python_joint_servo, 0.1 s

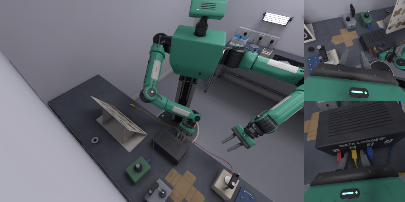R joints 69 -4 -121 90 -148 94 135, 509 62 893, 66 -27 -71, -38 -93 0, 36. L joints 99 73 -113 113 -76 33 -24, 586 300 1140, 43 -56 -71, -80 -60 0, 36. Torso joints 808. Base. Camera 1034 32 1879, -62 -22 -75, -34 94 1
right.servo_j([1.206, -0.075, -2.106, 1.567, -2.579, 1.638, 2.361])
right.gripper.move(0.036)
left.servo_j([1.734, 1.276, -1.975, 1.969, -1.329, 0.574, -0.420])
left.gripper.move(0.036)
torso.move(0.808)
base.move(0.000, 0.000, 0.000)

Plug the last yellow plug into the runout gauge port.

right.servo_j([1.205, -0.073, -2.107, 1.567, -2.581, 1.637, 2.362])
